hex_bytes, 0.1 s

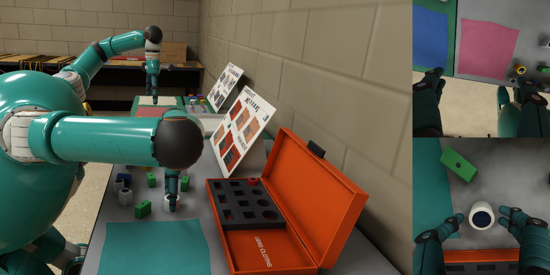R -75 483 810, -1 100 -1, -14 0 99, 62, tips 0 -40 146, 12 39 147, -12 39 147. L -200 287 1260, -1 100 0, 27 0 -96, 126, tips 0 75 145, 12 -74 147, -12 -74 147. Base. Camera 518, 2 34 94, 100 -5 0

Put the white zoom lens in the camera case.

8008008008008008008B98008378008007CC8008007C6800800800800800800800000800800800800800800800800800800800800
